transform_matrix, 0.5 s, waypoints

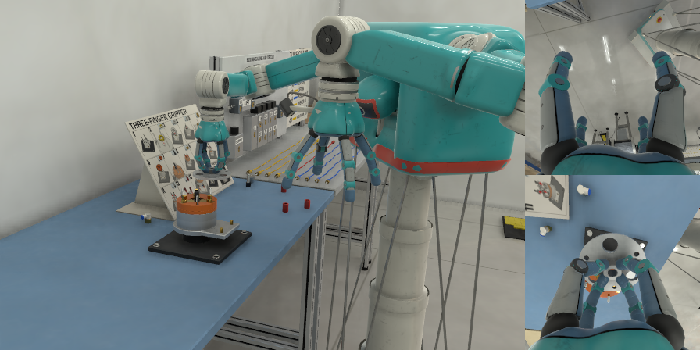R 444 -217 176, -1 -2 -100, -41 91 -2, 18, tips 0 -16 122, 16 0 123, 0 15 122, -16 0 123. L 338 365 304, 0 0 -100, 0 -100 0, 126, tips 0 73 123, 73 0 123, 0 -73 123, -73 0 123. Base. Camera 637 1144 536, -22 -94 -26, -97 22 3
right matrix: -0.910 -0.414 -0.010 0.444 -0.414 0.910 -0.023 -0.217 0.019 -0.017 -1.000 0.176; gripper: 0.018; thumb: 0.000 -0.016 0.122; index: 0.016 0.000 0.123; middle: 0.000 0.015 0.122; ring: -0.016 0.000 0.123
left matrix: 1.000 0.000 -0.001 0.338 0.000 -1.000 0.000 0.365 -0.001 0.000 -1.000 0.304; gripper: 0.126; thumb: 0.000 0.073 0.123; index: 0.073 0.000 0.123; middle: 0.000 -0.073 0.123; ring: -0.073 0.000 0.123
base: 0.000 0.000 0.000

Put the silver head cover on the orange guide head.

right matrix: -0.796 -0.606 -0.007 0.492 -0.605 0.796 -0.025 -0.152 0.020 -0.016 -1.000 0.168; gripper: 0.003; thumb: 0.000 0.006 0.109; index: -0.014 0.001 0.102; middle: 0.000 -0.012 0.103; ring: 0.012 0.001 0.104
left matrix: 1.000 0.000 -0.002 0.338 0.000 -1.000 -0.001 0.365 -0.002 0.001 -1.000 0.304
